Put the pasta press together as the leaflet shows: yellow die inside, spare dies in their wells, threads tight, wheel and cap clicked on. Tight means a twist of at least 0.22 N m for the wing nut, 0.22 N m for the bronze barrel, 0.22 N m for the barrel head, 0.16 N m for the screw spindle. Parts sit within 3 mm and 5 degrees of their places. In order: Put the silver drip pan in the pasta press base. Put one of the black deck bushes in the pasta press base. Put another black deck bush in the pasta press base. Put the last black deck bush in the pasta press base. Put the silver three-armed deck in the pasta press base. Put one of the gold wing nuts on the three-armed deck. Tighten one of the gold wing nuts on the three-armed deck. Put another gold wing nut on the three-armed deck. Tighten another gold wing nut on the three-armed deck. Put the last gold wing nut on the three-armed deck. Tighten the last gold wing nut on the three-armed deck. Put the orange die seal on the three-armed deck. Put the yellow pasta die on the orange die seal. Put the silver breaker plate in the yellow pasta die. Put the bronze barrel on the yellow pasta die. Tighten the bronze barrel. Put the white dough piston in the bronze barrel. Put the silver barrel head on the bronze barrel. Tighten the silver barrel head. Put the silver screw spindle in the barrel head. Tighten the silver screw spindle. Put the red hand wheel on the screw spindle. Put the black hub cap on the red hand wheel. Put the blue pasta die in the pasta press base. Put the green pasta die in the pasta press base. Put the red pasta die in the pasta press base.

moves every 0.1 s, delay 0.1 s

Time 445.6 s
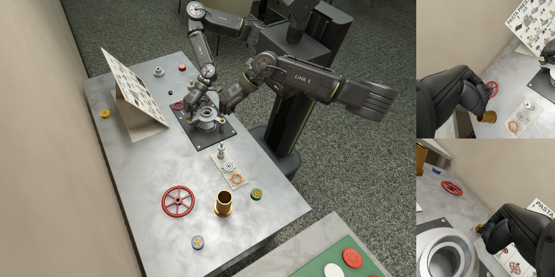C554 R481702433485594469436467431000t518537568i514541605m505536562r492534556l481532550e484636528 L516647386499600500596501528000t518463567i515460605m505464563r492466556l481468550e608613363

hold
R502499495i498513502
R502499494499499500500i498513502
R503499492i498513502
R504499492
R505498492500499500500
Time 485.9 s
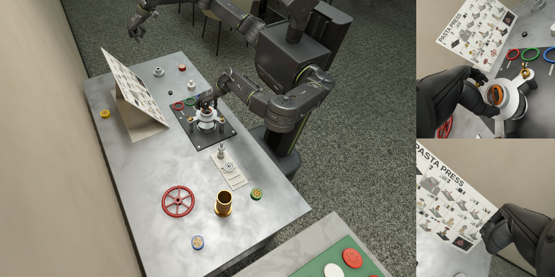C554 R418653505500600500408500461000t518537568i514540605m505536562r492534556l481532550e498626558 L498694438499600498600501498058t513496605i520425605m506425605r492466555l482467550e557635373

L501485500
L501489500
hold
hold
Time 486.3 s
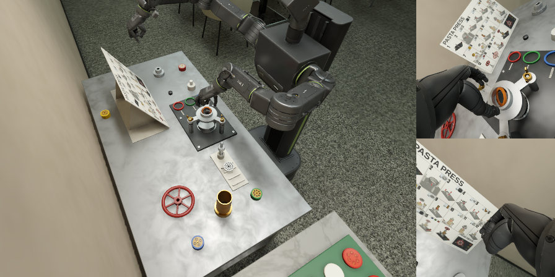C554 R418653505500600500408500461000t518537568i514540605m505536562r492534556l481532550e498626558 L498690439499600498600501497058t513496605i520425605m506425605r492466555l482467550e558633373

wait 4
L502499499
hold
hold
hold
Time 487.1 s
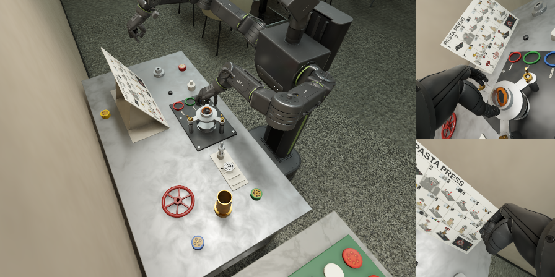C554 R418653505500600500408500461000t518537568i514540605m505536562r492534556l481532550e498626558 L498690438499600498600501498058t513496605i520425605m506425605r492466555l482467550e558632373

hold
Lt508495501i500494499m500498500
Lt533478497i501483496m500486501r500501511l500500503
Lt546456484i502468488m499467496r498485536l499498518
Lt538440469i502463479m498459488r495445543l491473536
Lt506436461i501473482m498462481r494417518l484437523
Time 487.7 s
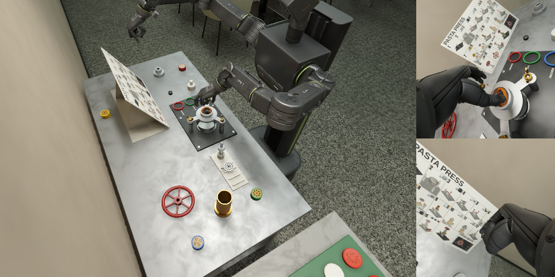C554 R418653505500600500408500461000t518537568i514540605m505536562r492534556l481532550e498626558 L498690438499600498600501498056t543478603i521409602m506411606r491467569l482468555e558632373

Lt489456470m499480488r496430495l485433503
Lt487479487i500495495m500492494l490461492
Lt491495498i498504504m500501501r500489492l499488492
Lt496508506i493526519m499529515r500509506l501503501
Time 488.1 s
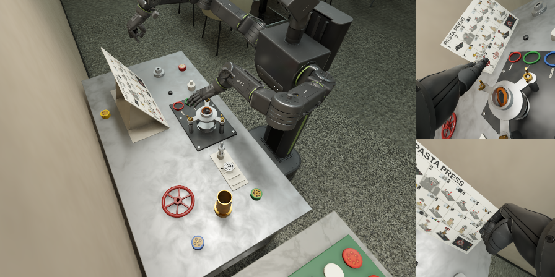C554 R418653505500600500408500461000t518537568i514540605m505536562r492534556l481532550e498626558 L498690438499600498600501498025t552416564i522382584m504375590r486385588l466402577e558632373

Lt491520510i492554524m500570507r502551513l504527510
Lt484532508i495566516m501581479r505579489l511557498
Lt474538499i498551504m502558461r506568462l513559476
Lt479529495m501522467r504534457l507537467
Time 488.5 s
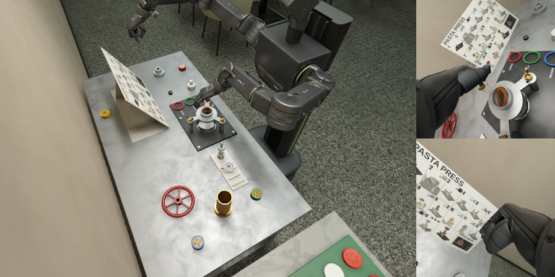C554 R418653505500600500408500461000t518537568i514540605m505536562r492534556l481532550e498626558 L499690438499600498600501498000t541433574i514429608m504441598r488433599l474430587e558632373

Lt485518495i500512498r501507476l505511474
Lt494506498m500501494l503501489
Lt497503499m500500496r500500497l501500495
L501501500502501502500i500503499
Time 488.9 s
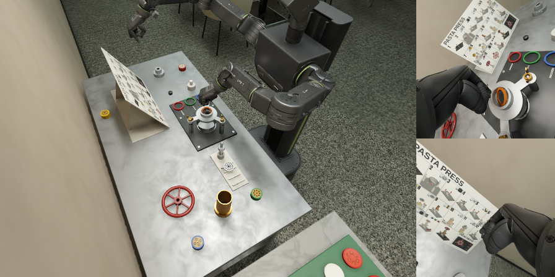C554 R418653505500600500408500461000t518537568i514540605m505536562r492534556l481532550e498626558 L499690438499600498600501498000t519461569i514457605m505463565r492466557l481467552e558632373

L502502501503502504500t499501499i500501500
L503503502506504507500
L504505503508505509500
L503506503510507511500
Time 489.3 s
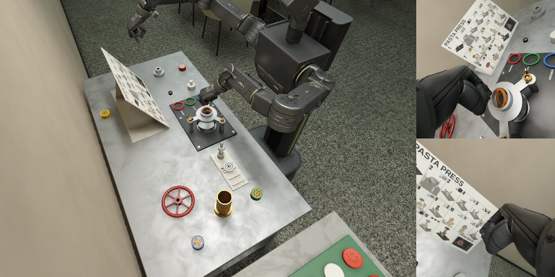C554 R418653505500600499408500461000t518537568i514540605m505536562r492534556l481532550e498626558 L498690439496600501600504496000t518463568i514460605m505463562r492466555l481467550e559634371

L503506504511507512500
L503507504512508513500e517525482
L504507504512508514500
L504508503512507513500
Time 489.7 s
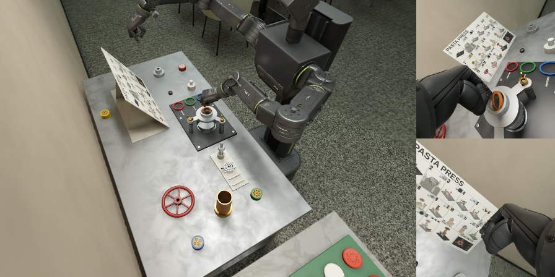C554 R418653505500600499408500461000t518537568i514540605m505536562r492534556l481532550e498626558 L499692440484598513598517490000t518462567i514459605m505463562r492466555l481467550e563641366

L504508503510506511500
L503508502507505508500
L502508501504503505500
L501506500
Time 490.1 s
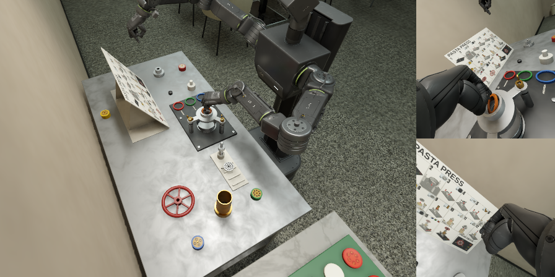C554 R418653505500600499408500461000t518537568i514540605m505536562r492534556l481532550e498627558 L499695442473593526594531485000t518462567i514459605m505463562r492466555l481467550e569651361

L501504500
hold
hold
hold
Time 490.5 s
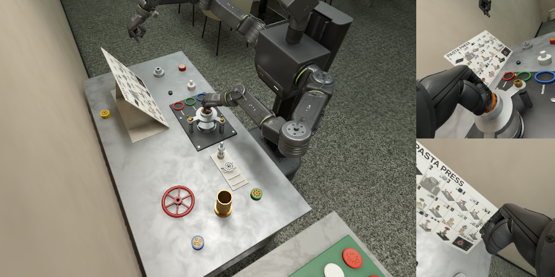C554 R418653505500600500408500461000t518537568i514540605m505536562r492534556l481532550e498627558 L499696442472592527593533485000t518462567i514459605m505463562r492466555l481467550e569652361

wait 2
L501501500
L501502500
L501504499
L501504499
L501504499
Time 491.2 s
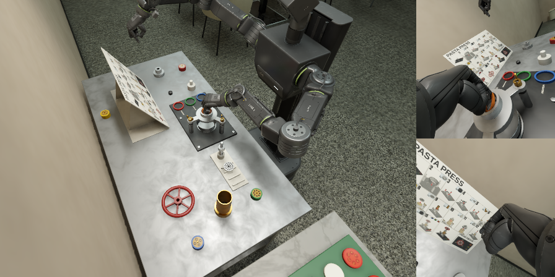C554 R418653505500600500408500461000t518537568i514540605m505536562r492534556l481532550e498627558 L499697442472592527593533485000t518462567i514459605m505463562r492466555l481467550e569653361

L501503499
L501503500
L501503500
L501504500
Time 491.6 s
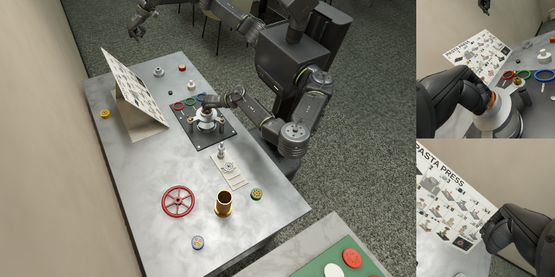C554 R418653505500600500408500461000t518537568i514540605m505536562r492534556l481532550e498627558 L499699442472592527593533485000t518462567i514459605m505463562r492466555l481467550e569654361

L502504500
L502505500
L501499500i500501500
hold
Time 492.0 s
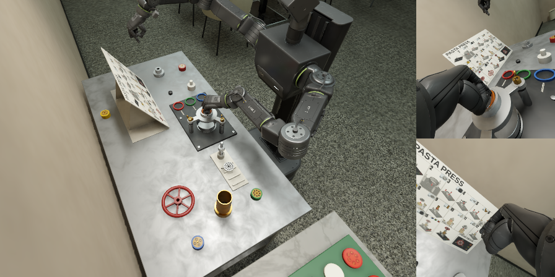C554 R418653505500600500408500461000t518537568i514540605m505536562r492534556l481532550e498627558 L499699442472592527593533485000t518462567i514459605m505463562r492466555l481467550e569655361

hold
hold
hold
hold
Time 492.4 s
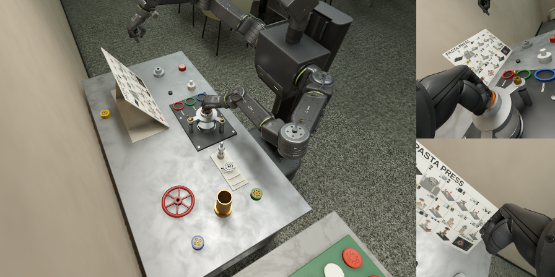C554 R418653505500600500408500461000t518537568i514540605m505536562r492534556l481532550e498627558 L499699442472592527593533485000t518463567i514460604m505463562r492466555l481467550e569654361

L502499498
L501498497
L501497495
L500496494498500501500
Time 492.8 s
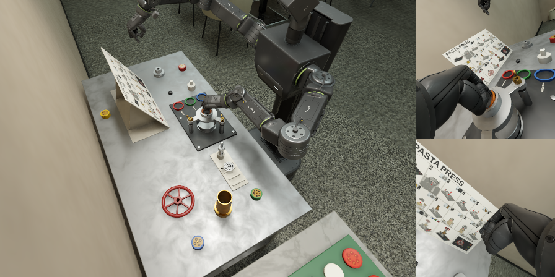C554 R418653505500600499408500461000t518537568i514540605m505536562r492534556l481532550e498627558 L499699442472592527593533485000t518463567i515461604m505463562r492466555l481467550e569654361

L500496494493500502500
L500498494489500503500
L500499495486500503500
L500501497485500503500
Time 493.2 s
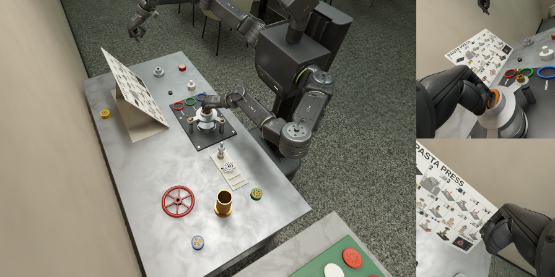C554 R418653505500600500408500461000t518537568i514540605m505536562r492534556l481532550e498627558 L498698440471593522593533483000t518463567i515461604m505463562r492466555l481467550e569653361

L500504497486500503500
L500506498488500503500
L501507499492500502500
L501507499
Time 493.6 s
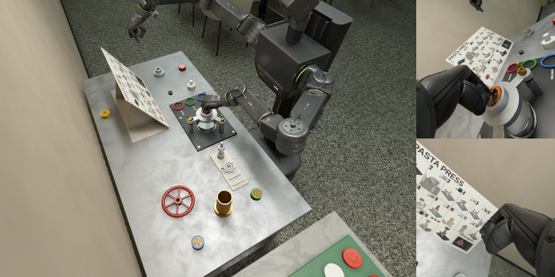C554 R418653505500600500408500461000t518537568i514540605m505536562r492534556l481532550e498627558 L498699438467594508592534478000t518463567i515461604m505463562r492466555l481467550e566651363

L501506500
L501505500
hold
hold
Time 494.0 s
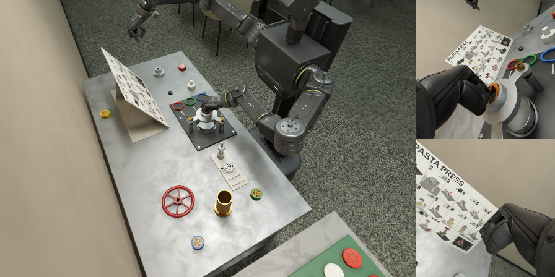C554 R418653505500600500408500461000t518537568i514540605m505536562r492534556l481532550e498627558 L498701438467594504591533477000t518463567i515461604m505463562r492466555l481467550e565652363

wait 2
L501500499
L501502499
L501505499499500500500
L502506500e498502501
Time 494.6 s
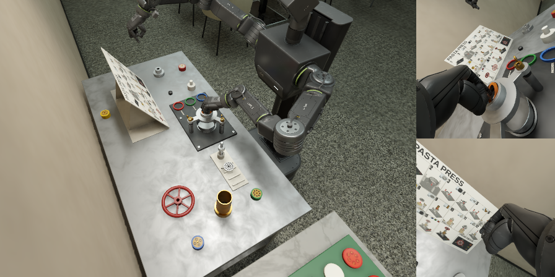C554 R418653505500600500408500461000t518537568i514540605m505536562r492534556l481532550e498627558 L498702438467594504591533477000t518463567i515461604m505463562r492466555l481467550e565652363

L502507500e498502501
L502506499
L501506499
L501505499
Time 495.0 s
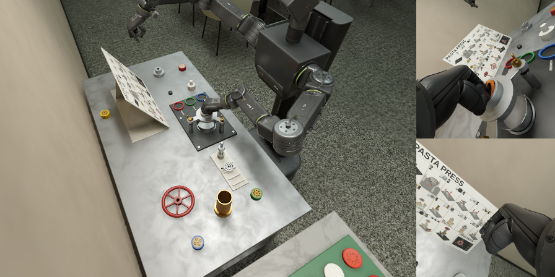C554 R418653505500600500408500461000t518537568i514540605m505536562r492534556l481532550e498626558 L498704438467594503591533476000t518463567i515460604m505463562r492466555l481467550e565653364

L501505499
L501506499
L500507498
L499507497
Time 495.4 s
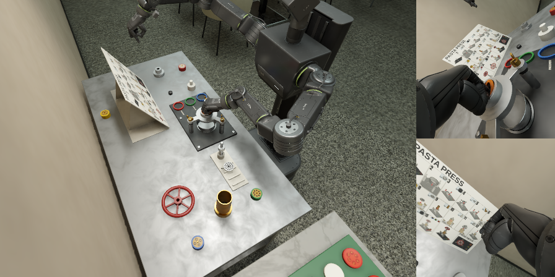C554 R418653505500600499408500461000t518537568i514540605m505536562r492534556l481532550e498626558 L498704438467594503591533476000t518463567i515460604m505463562r492466555l481467550e565653364

hold
L498507496
hold
L497507496
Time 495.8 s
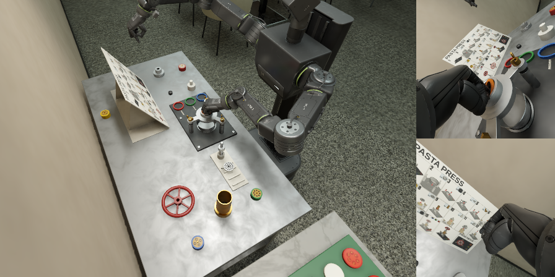C554 R418653505500600499408500461000t518537568i514540605m505536562r492534556l481532550e498626558 L498704438467594503591533476000t518463567i515460604m505463562r492466555l481467550e565653363

hold
L497507497
L498507497
L498507497
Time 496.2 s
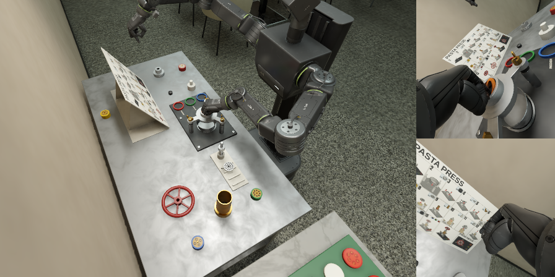C554 R418653505500600499408500461000t518537568i514540605m505536562r492534556l481532550e498626558 L498704437467594503591533476000t518463567i515461604m505463562r492466555l481467550e565653363

L498507496
hold
L498507497
hold
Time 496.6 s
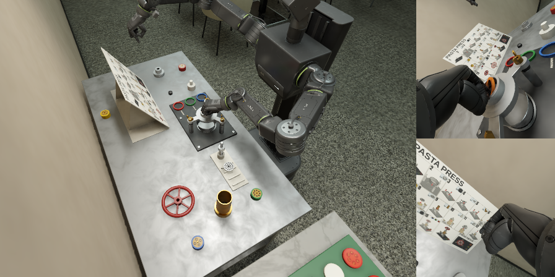C554 R418653505500600499408500461000t518537568i514540605m505536562r492534556l481532550e498626558 L498704436467594503591533476000t518463567i515461604m505463562r492466555l481467550e566653363

hold
hold
hold
hold
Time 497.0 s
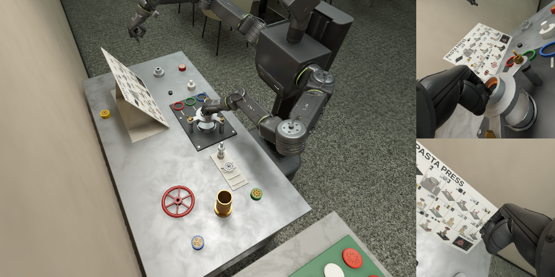C554 R418653505500600500408500461000t518537568i514540605m505536562r492534556l481532550e498626558 L498704436467594503591533476000t518463567i515461604m505463562r492466555l481467550e566653363

L499505499
L499502499
L499499500
L499496501
L500490503
L502485504
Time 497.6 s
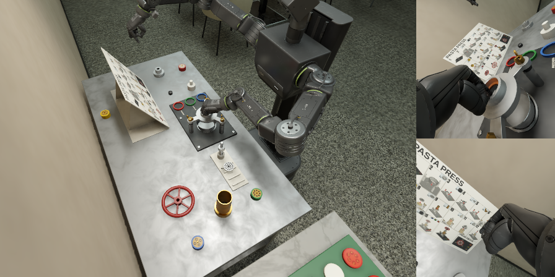C554 R418653505500600500408500461000t518537568i514540605m505536562r492534556l481532550e498626558 L497704436467594503592532476000t518463567i515461604m505463562r492466555l481467550e566653363

L503480504e499486502
L502478503e500484501
L501479502e501484501
L501482501e501487501
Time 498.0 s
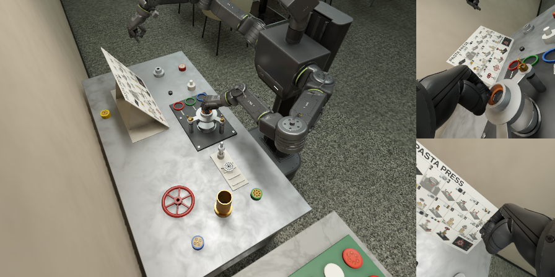C554 R418653505500600499408500461000t518537568i514540605m505536562r492534556l481532550e498627558 L498698437467594503591533476000t518463567i515461604m505463562r492466555l481467550e566649363

L502489500e501492500
Le501495500
hold
hold
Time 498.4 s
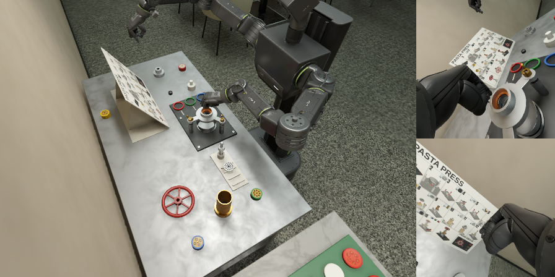C554 R418653505500600500408500461000t518537568i514540605m505536562r492534556l481532550e498626558 L498694437467594503591533476000t518463567i515461604m505463562r492466555l481467550e566646363

L501499500
hold
L502494499
L503486496
L505476492500499500500
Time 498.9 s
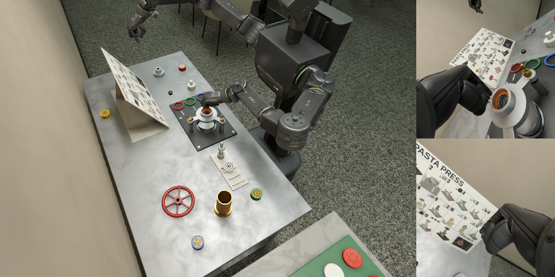C554 R418653505500600500408500461000t518537568i514540605m505536562r492534556l481532550e498627558 L498694437467594503591533476000t518463567i515461604m505463562r492466555l481467550e566646363

L508466488501498499500
L512460481501495497500e524471493
L515457474501491495500e530468493
L518458467501488493500e535469492
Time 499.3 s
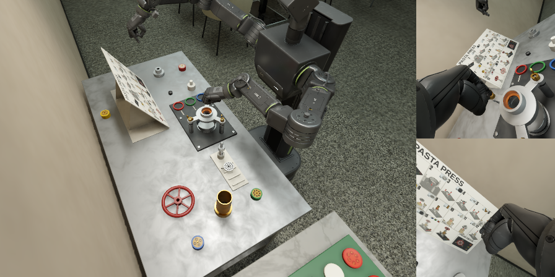C554 R418653505500600500408500461000t518537568i514540605m505536562r492534556l481532550e498627558 L500683433468595503593532479000t518463567i515461604m505463562r492466555l481467550e571640362

L520460462502485491500e538474492
L521461459502484491500e539478493
L522462458502483490500e538482494
L522462457502484490500e536485496
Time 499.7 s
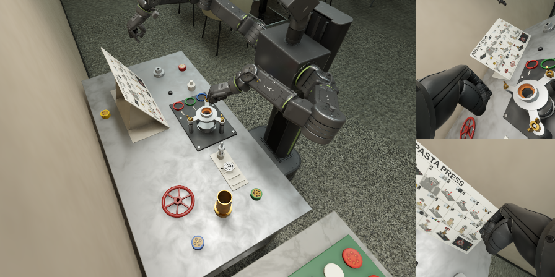C554 R418653505500600499408500461000t518537568i514540605m505536562r492534556l481532550e498627558 L506671421476597500597524495000t518463567i515461604m505463562r492466555l481467550e582631359

L523462458502484490500e534487497
L524462458502484490500e533484500
L524463459502483489500e533477505
L523464461502484490500e533473509
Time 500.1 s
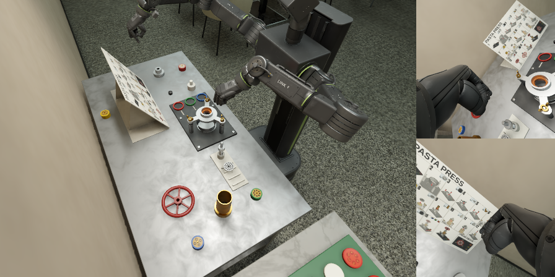C554 R418653505500600500408500461000t518537568i514540605m505536562r492534556l481532550e498627558 L514658406488599499598512514000t518463567i515461604m505463562r492466555l481467550e597625358

L521467464502485491500e530472511
L518472470501488493500e525476511
L514478475501490494500e519479511
L509485483500493496500e512485509
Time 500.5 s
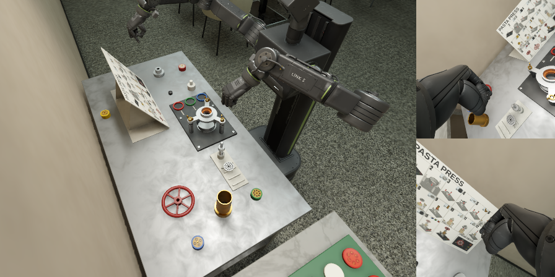C554 R418653505500600500408500461000t518537568i514540605m505536562r492534556l481532550e498626558 L519649397496600500596504527000t518463567i515461604m505463562r492466555l481467550e605618360

L505491490500496497500e506490506
hold
hold
hold
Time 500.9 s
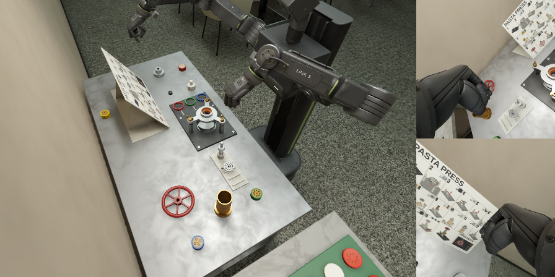C554 R418653505500600500408500461000t518537568i514540605m505536562r492534556l481532550e498627558 L521647394499600501595501532000t518463567i515461604m505463562r492466555l481467550e608615362

hold
Rt500500502i500502501m500500501
Rt499498515i499514503m500501510
Rt497484532i501530504m499508527l501500500
Rt496464534i502538501m499532539
Rt496456521i504533498m500550532l501501500
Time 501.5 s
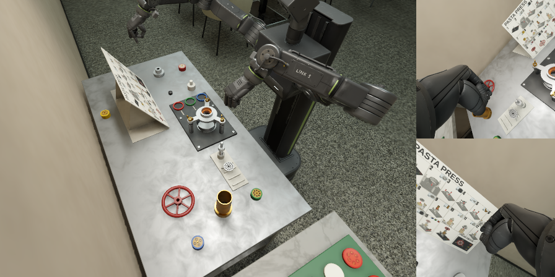C554 R418653505500600500408500461006t516531591i514558608m504539581r492534556l481532550e498626558 L521647394499600500595501532000t518463567i515461604m505463562r492466555l481467550e608614362

Ri505524496m501540516
Rm502524502
Rt500494498m501510499
Rt500497499i501503499
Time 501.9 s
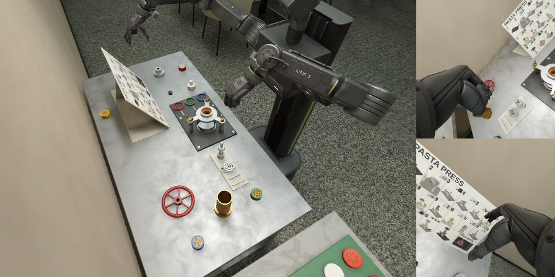C554 R418653505500600500408500461080t513492604i519586605m505584605r492534556l482533550e498626558 L521647394499600500595501532000t518463567i515461604m505463562r492466555l481467550e608614362

Rm500503500
hold
hold
B499498501
B497493505
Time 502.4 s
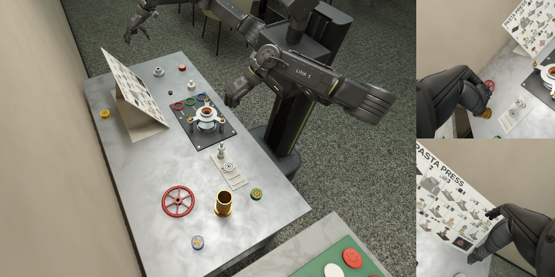C554 R418653505500600500408500461081t513489603i520589604m505589605r492534556l482533550e498626558 L521647394499600500595501532000t518463567i515461604m505463562r492466555l481467550e608614362

B495486509
B492480513
B489473517
L501499502 B487467522
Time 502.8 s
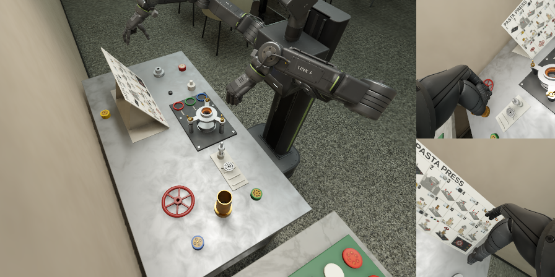C554 R417653506500600500409500459081t513489603i520589604m505589605r492534556l482533550e496626561 L523647398499600501594501534000t518463567i515461604m505463562r492466555l481467550e610614368

B485460526
B483455529
B481450533
B480445536
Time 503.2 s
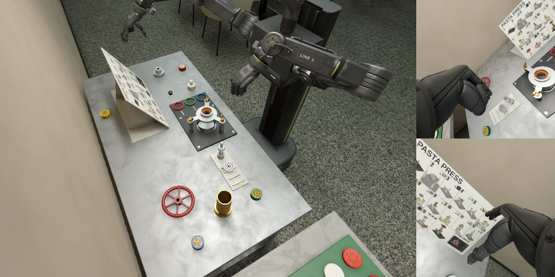C554 R413653510500600500412500452081t513489603i520589604m505589605r492534556l482533550e488626570 L527647410499600500591501541000t518463567i515461604m505463562r492466555l481467550e616614385

B478440538
B477437540
B476434543
B475431545
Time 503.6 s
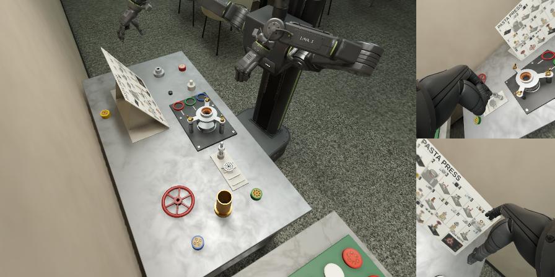C554 R406653516500600500419500441081t513489603i520589604m505589605r492534556l482533550e472626586 L532647431499600500585501553000t518463567i515461604m505463562r492466555l481467550e624614421

B474429546
B474428546
B474428547
B474428547
